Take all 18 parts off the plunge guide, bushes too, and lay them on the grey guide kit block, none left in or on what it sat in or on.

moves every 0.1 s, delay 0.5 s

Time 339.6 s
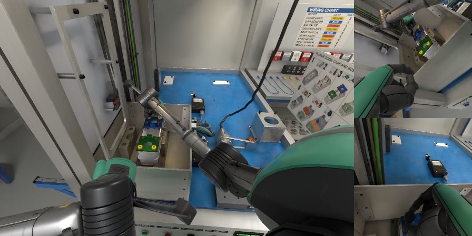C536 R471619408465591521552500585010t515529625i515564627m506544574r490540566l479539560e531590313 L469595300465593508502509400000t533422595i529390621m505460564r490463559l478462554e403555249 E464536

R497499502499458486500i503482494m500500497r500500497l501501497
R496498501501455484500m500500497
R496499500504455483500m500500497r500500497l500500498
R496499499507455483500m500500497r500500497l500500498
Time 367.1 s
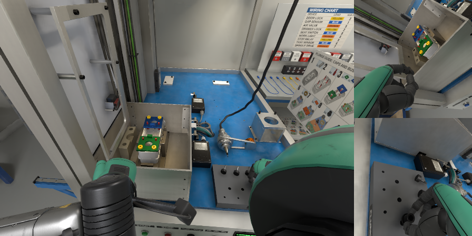C536 R579648335500600500422500563006t515531624i516559625m506544571r490540563l479539557e594591240 L469596300465593508502509400000t533422595i529390621m505460564r490463559l478462554e403555249 E464536

R502485500m500500497l500501498
R510485499t501508498i501492497m500500497r500501498
R519489497r500501498l500501499
R529495496i501492498m500501498l500501499
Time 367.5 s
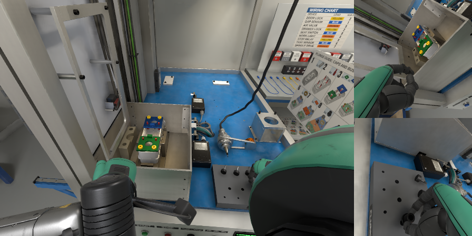C536 R579648335500600500422500563006t515531624i516559625m507544568r490540560l479539554e594591240 L469596300465593508502509400000t533422595i529390621m505460564r490463559l478462554e403555249 E464536

R536499496r500501499
R534501496r500502499
R527502497
R517506498
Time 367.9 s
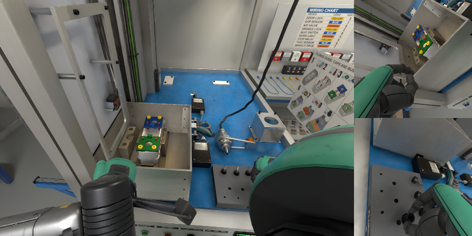C536 R582643335500600500422500563006t515531624i516559625m507544564r490541557l478541552e596589239 L469596300465593508502509400000t533422595i529390621m505460564r490463559l478462554e403555249 E464536

R508511499
R503512500
R501511500
R500507500
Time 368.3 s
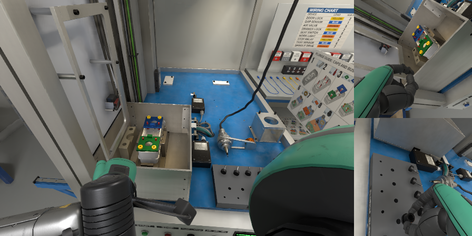C536 R596642333499600500422500563006t515531624i516560626m507545562r490543556l478541551e598587240 L469596300465593508502509400000t533422595i529390621m505460564r490463559l478462554e403555249 E464536

hold
hold
Rt501506499i501494498
R500499500t500502500i500498500
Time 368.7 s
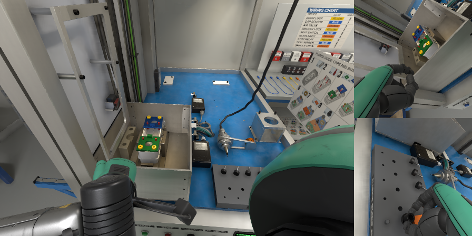C536 R599647332499600500422500563006t515531624i516560626m507545562r490543556l478541551e597588241 L469596300465593508502509400000t533422595i529390621m505460564r490463559l478462554e403555249 E464536

R500498500t500499500i500501500
R500496500i500501500
R500490500t500498500i500502500
R500482500t500498500i500502500
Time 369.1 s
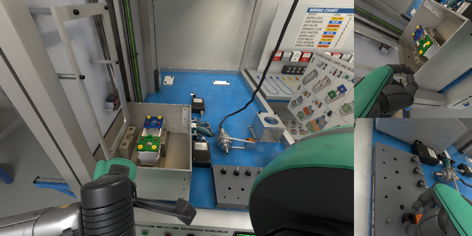C536 R599648332500600500422500563006t515531624i516560626m507545562r490543556l478541551e597589241 L469596300465593508502509400000t533422595i529390621m505460564r490463559l478462554e403555249 E464536

R500476499t500495500i499507500m500500502r500499501l500499501
R500476499t500496500m500497504r500499502l501498503
R500485500t500498500m500500505r500498506l501498505
R500494500m500499507r500499504l500499503
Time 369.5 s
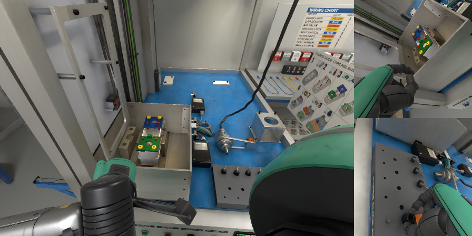C536 R599647332500600500422500563009t515530624i516561626m507545562r490543556l478541551e597588241 L469596300465593508502509400000t533422595i529390621m505460564r490463559l478462554e403555249 E464536

R500499500r500499506l500500502
Rm499501504r500499505l500500502
Rm500500502r500499503
Rm500500502r500500502
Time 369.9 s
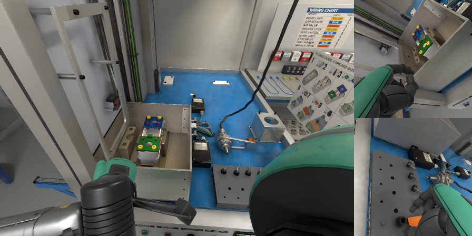C536 R599637332500600500422500563016t515525624i515568626m507544565r490542557l478540553e599586240 L469596300465593508502509400000t533422595i529390621m505460564r490463559l478462554e403555249 E464536

Rt500499500i500501500
Rt499491501i499510501l500500501
Rt499478502i499524501m500500501
Rt500469500i500530499
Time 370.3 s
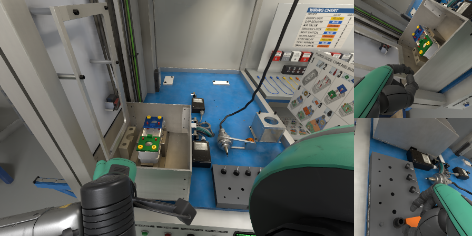C536 R599637332500600500422500563016t515525624i515569626m506544571r491540565l478539557e599586240 L469596300465593508502509400000t533422595i529390621m505460564r490463559l478462554e403555249 E464536

Rt501472497i501525496m500500501l501500501
Rl501500502
hold
hold
hold
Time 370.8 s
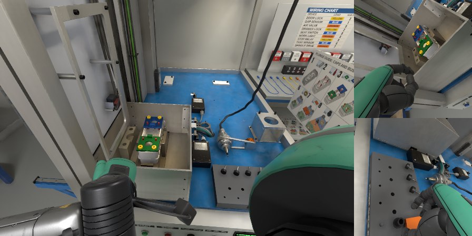C536 R599637332500600500422500563040t514510626i514587628m507544573r491541566l478539558e599586240 L469596300465593508502509400000t533422595i529390621m505460564r490463559l478462554e403555249 E464536

hold
hold
R493495503t500510502i500489502
R484490507501501501500t500516501i500483500
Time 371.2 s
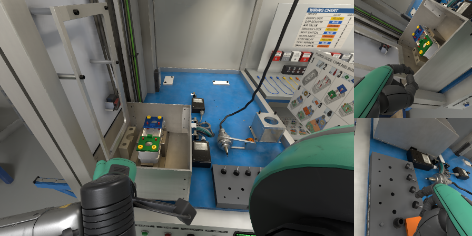C536 R599637332500600500422500563072t515488623i515606623m507544574r491541566l479539560e599586240 L469596300465593508502509400000t533422595i529390621m505460564r490463559l478462554e403555249 E464536

R473484511502501502500t500515498i500484496
R465480513503502503500t500511492i500488488
R459476516503502503500t500511485i501488484
R457475518503502504500t500510485i501489488
R455474518503502504500t501511490i501490494
R455474518503503504500t501512496i501491499
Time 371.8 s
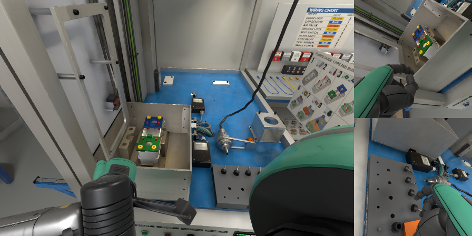C536 R595634334499600501423499564052t515500624i515591624m507544574r491541566l479539560e599586240 L469596300465593508502509400000t533422595i529390621m505460564r490463559l478462554e403555249 E464536

R455474518503503504500t501510499i500495500
R455474518503502504500t500503499i500496500e503502522
R455473518503502504500t500499500i500498500
R455474517503502504500t500499500
